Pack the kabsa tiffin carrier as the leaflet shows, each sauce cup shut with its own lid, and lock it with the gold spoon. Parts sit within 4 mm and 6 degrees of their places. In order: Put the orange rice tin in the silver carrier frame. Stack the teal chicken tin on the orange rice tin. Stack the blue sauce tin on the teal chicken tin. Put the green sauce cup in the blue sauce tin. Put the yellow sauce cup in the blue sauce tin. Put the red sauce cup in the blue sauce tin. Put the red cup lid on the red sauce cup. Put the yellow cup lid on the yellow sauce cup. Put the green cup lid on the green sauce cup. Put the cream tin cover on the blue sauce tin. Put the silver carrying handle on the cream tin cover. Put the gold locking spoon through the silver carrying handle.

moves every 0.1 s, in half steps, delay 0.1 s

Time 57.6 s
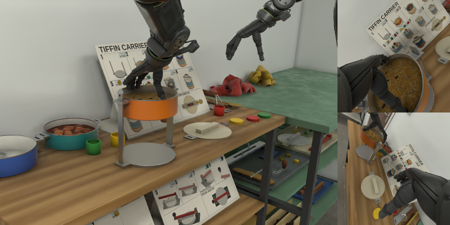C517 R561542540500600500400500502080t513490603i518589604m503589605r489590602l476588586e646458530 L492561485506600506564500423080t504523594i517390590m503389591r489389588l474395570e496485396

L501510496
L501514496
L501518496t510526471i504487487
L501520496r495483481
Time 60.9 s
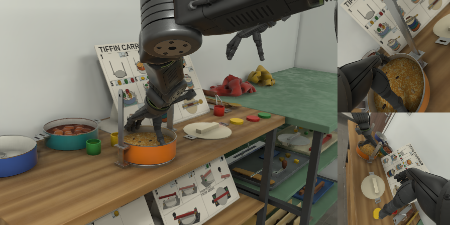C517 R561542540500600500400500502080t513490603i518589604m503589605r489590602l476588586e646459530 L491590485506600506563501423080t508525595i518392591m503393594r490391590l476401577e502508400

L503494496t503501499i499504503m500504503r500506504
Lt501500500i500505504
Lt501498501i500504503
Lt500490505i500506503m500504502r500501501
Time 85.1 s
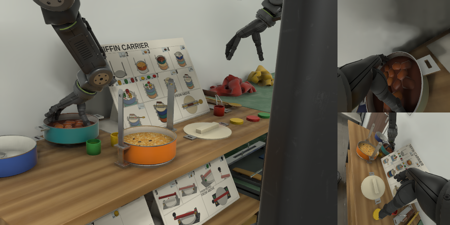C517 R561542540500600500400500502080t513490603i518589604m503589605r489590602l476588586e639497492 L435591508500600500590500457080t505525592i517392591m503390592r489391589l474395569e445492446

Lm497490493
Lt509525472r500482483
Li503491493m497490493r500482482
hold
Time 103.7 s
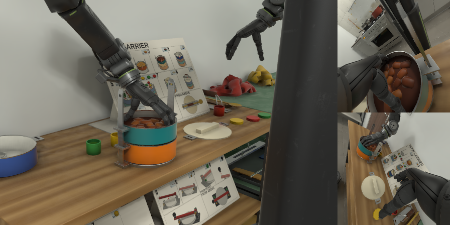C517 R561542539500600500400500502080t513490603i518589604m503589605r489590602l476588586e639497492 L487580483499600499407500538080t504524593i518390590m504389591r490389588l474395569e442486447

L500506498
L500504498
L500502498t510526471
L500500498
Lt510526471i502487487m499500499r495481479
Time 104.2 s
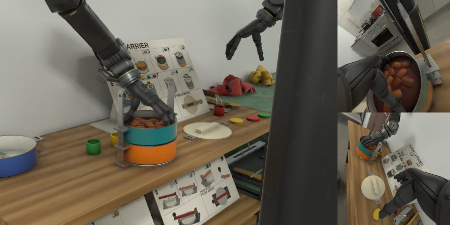C517 R561542540500600500400500502080t513490603i518589604m503589605r489590602l476588586e639497492 L487580483499600499407500538080t504524593i518390591m504389591r490389587l474395569e442486447

hold
hold
L500498498t508509496i500502502m500505504r499498500l501504505
Lt509504500i500505504r499503503
L501496496t508502501i500506505r500504504l501504505
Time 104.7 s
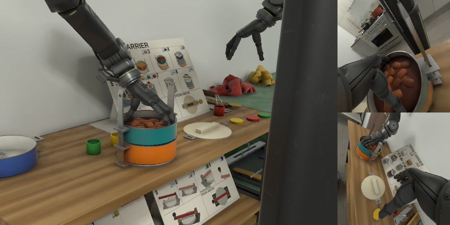C517 R561542540500600500400500502080t513490603i518589604m503589605r489590602l476588586e639497492 L488580483499600499408499538080t506524594i518391591m503391592r490390589l475396572e442486447

Lt506502499i500507505m500504504r499505504l501504504
L498496498t503501499m500504503r500505504l501503503
L498496498t502500500m500504503r500504503
L500496498t502499501
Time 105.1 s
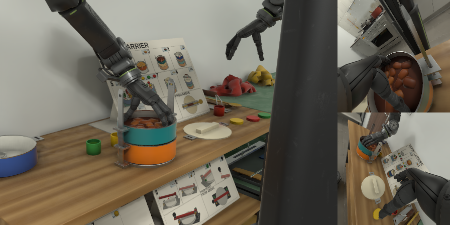C517 R561542540500600500400500502080t513490603i518589604m503589605r489590602l476588586e639497492 L488580483499600498408499538080t511524595i518398596m503396597r489396593l476401577e442486447

Lt501497502i500505502m500502501
Lt501482508i500512505m500507502
Lt501472509i499516506m500510503
Lt500504498i500495498m500499500
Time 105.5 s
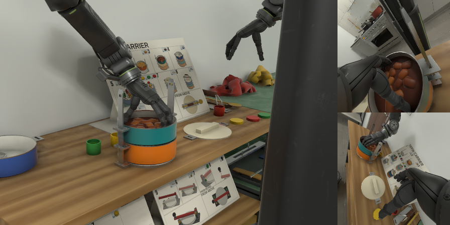C517 R561542540500600500400500502080t513490603i518589604m503589605r489590602l476588586e639497492 L488579483499600498408499538080t513515600i518406600m503400598r489397594l476401577e442486447

Lt500512494i500490496
Lt500517492i501487494m500492498
Lt500509495i500496498
Lt500501499i500500499m500497499
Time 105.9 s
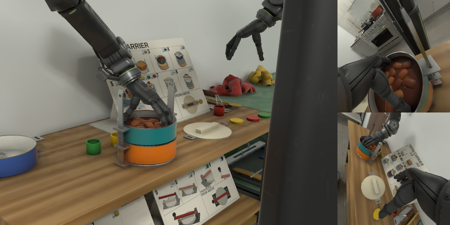C517 R561542540500600500400500502080t513490603i518589604m503589605r489590602l476588586e639497492 L487580483499600498408499538080t513524596i518397596m503397598r489397594l476401577e442486447

Li500502501m500501500
L500494498
L500486498e497488506
L501472496
L503454496
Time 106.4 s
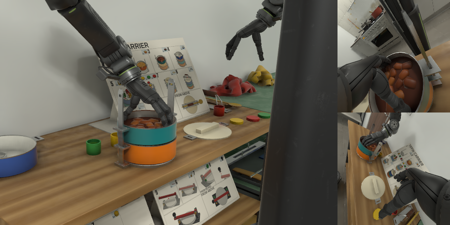C517 R561542540500600500400500502080t513490603i518589604m503589605r489590602l476588586e639497492 L488579483499600498408499538080t513523596i518399597m503398598r489397594l476401577e442485447

L501440496
L498428498
L496428499500498500500
L492434499500496500500e482460485
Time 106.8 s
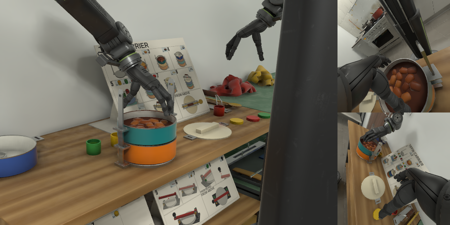C517 R561542540500600500400500502080t513490603i518589604m503589605r489590602l476588586e639497492 L487568483498600499407499538080t513523596i518399597m503398598r489397594l476401577e438479446

L484446498498488500500
L474454496498476500500
L462464495500466500500
L454472494500462500500
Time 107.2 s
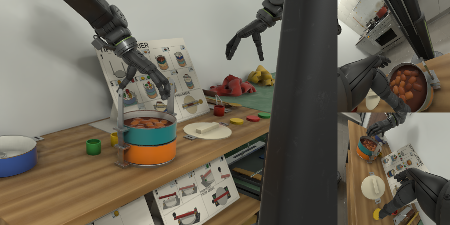C517 R561542540500600500400500502080t513490603i518589604m503589605r489590602l476588586e639497492 L484559483498600498405499530080t513523596i518399597m503398598r489397594l476401577e435473442

L450478493502460500500
L449484493502460500500
L450486493502460500500
L450488493500460500500
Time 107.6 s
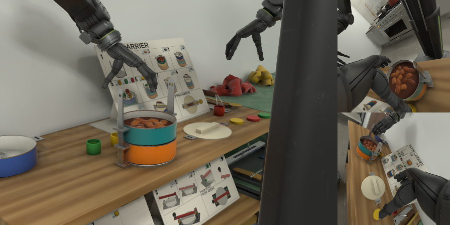C517 R561542540500600500400500502080t513490603i518589604m503589605r489590602l476588586e639497492 L477556482499600499400499510080t513523596i518399597m503398598r489397594l476401577e430470432

L450488493500460500500
L449488493502460500500
L450488493502460500500
L450488493502460500500
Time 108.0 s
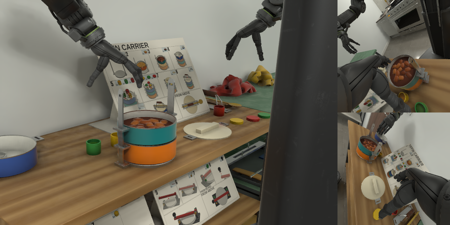C517 R561542540500600500400500502080t513490603i518589604m503589605r489590602l476588586e639497492 L467554481499600499401499483080t513523596i518399597m503398598r489397594l476401577e427468423

L452486493502460500500
L450486495502460500500
L449486493502460500500
L443488492502460500500
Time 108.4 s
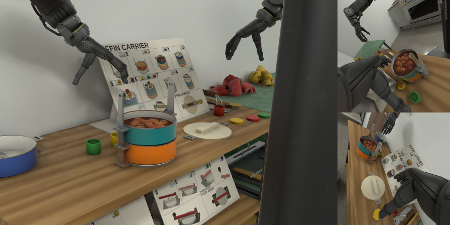C517 R561542540500600500400500502080t513490603i518589604m503589605r489590602l476588586e639497492 L459552480499600500408499461080t513523596i518399597m503398598r489397594l476401577e426467414

L439492487500460500500
L437498485500460500500
L438506481500464500500
L440512481502466500500
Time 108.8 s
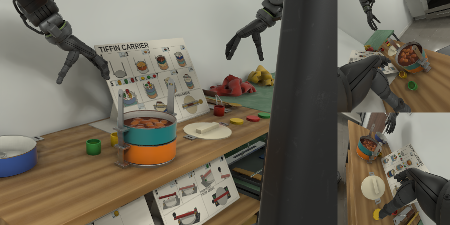C517 R561542540500600500400500502080t513490603i518589604m503589605r489590602l476588586e639497492 L448551479500600500420500440080t513523596i518399597m503398598r489397594l476401577e425465407

L440520481502468502500
L438528479500468502500
L431534476500470502500
L426538469500470500500
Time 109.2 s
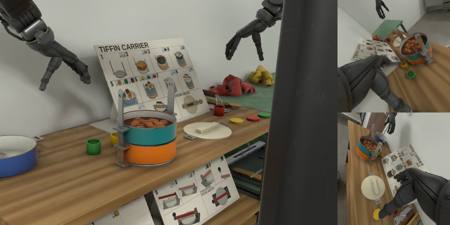C517 R561542540500600500400500502080t513490603i518589604m503589605r489590602l476588586e639497492 L439554476500600500431500428080t513523596i518399597m503398598r489397594l476401577e426465403

L424538465500470500500
L426536465502470502500
L426536465500470502500
L426538467500470502500
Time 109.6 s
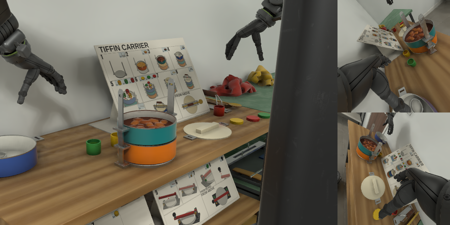C517 R560542540500600500400500502080t513490603i518589604m503589605r489590602l476588586e639497492 L425561471500600500447500415080t513523596i518399597m503398598r489397594l476401577e426466401

L423540471500468502500
L423542473500468502500
L429546476502472502500
L440550479502476500500
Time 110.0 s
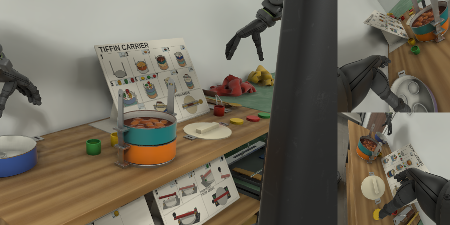C517 R560542540500600500400500502080t513490603i518589604m503589605r489590602l476588586e639497492 L411568466500600500463500407080t513523596i518399597m503398598r489397594l476401577e426469402

L458554484500482502500
L475558488
L491552495
L498542498
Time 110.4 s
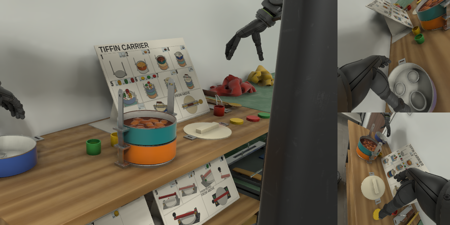C517 R560542540500600500400500502080t513490603i518589604m503589605r489590602l476588586e639497492 L404578464500600500472500404080t513523596i518399597m503398598r489397594l476401577e428478404

L502526498
hold
hold
L502500498
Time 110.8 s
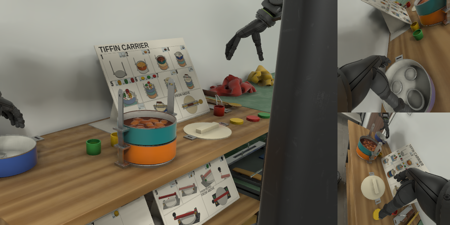C517 R560542540500600500400500502080t513490603i518589604m503589605r489590602l476588586e639497492 L404582464499600500472500404080t513523596i518399597m503398598r489397594l476401577e430484406

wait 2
L502500500t500501499i500498499m500499499r500499499l500499499
L502504500e505516497
L500512498
L501520496
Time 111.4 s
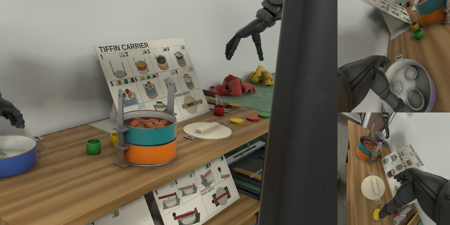C517 R560542540500600500400500502080t513490603i518589604m503589605r489590602l476588586e639497492 L403583464499600500472500404080t512523596i518398597m503397597r489397594l476401577e430485406

L500526498502500498500
L500528498t501502499
L502530498
L505530497
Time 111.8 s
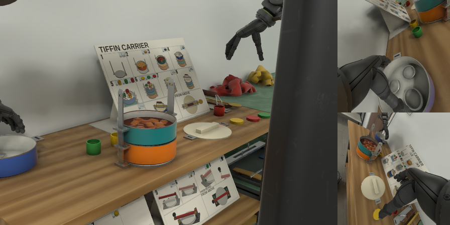C517 R560542540500600500400500502080t513490603i518589604m503589605r489590602l476588586e639497492 L403586464500600500472500404080t511523596i518397596m503397597r489396594l476400576e432490407

L505528497e518536513
L502524498
L502518498
L502512500
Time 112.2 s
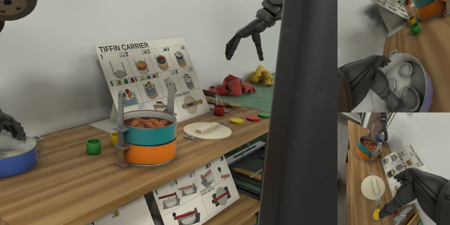C517 R560542540500600500400500502080t513490603i518589604m503589605r489590602l476588586e639497492 L403591464500600501472501404080t512524595i518397596m503397597r489396594l476400576e435496410

L502506500
hold
hold
hold
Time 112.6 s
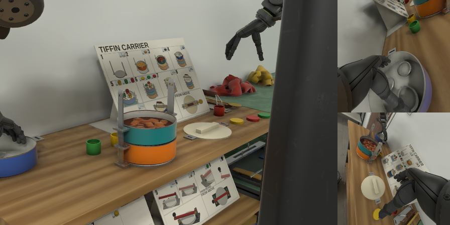C517 R560542540500600500400500502080t513490603i518589604m503589605r489590602l476588586e639497492 L403594464500600501472501404080t512524595i518397596m503397597r489396594l476400576e437498411

Lt501503498i500498498m500497498r500497498l499498498
Lt501507495i500493494m500493494r500493494l498494493
Lt501506495i500493494m500493494
Lm500494495r500495496
Lt501507493m500495496r500495496
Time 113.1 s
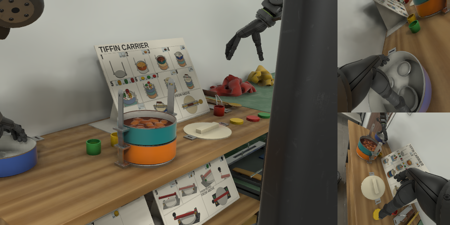C517 R560542540500600500400500502080t513490603i518589604m503589605r489590602l476588586e639497492 L403594464500600501472501404080t512526594i518392591m503393593r490393590l474395570e437498411

Lt501508492i500498498m500495497r500495496
Lt501509491i500498498m500495497r499494496
Lt501510491m500494497
Lt501511490i500497498r499493496
Lt502513489
